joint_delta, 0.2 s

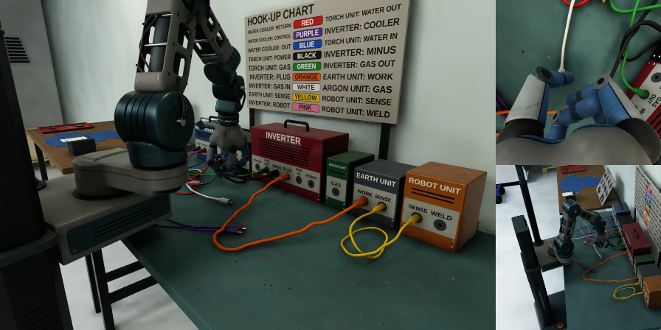R joints 83 -92 13 128 -9 30 49, 409 -60 95, 12 16 -98, 82 -57 1, 25, tips 0 -22 157, -12 0 129, 0 22 158, 23 0 97. Torso joints 593. Base. Camera -303 -678 391, 76 58 -28, 60 -80 -2

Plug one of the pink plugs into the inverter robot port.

R481475470502515518583501t500500500i500500500m500500500r500500502 B500500500
